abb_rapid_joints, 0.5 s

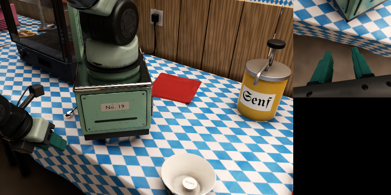R joints 129 43 -6 130 2 38 -27, -169 -195 117, 33 40 -85, 91 -37 18, 40. Camera -2 -694 573, 12 82 -55, 99 -14 0
MoveAbsJ [128.5,42.5,-5.6,130.4,2.3,38.5,-26.7], vmax, fine, tool0;
g_MoveTo 39.5;

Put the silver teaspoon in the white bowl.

MoveAbsJ [137.1,47.8,-16.1,134.1,-4.5,34.8,-28.2], vmax, fine, tool0;
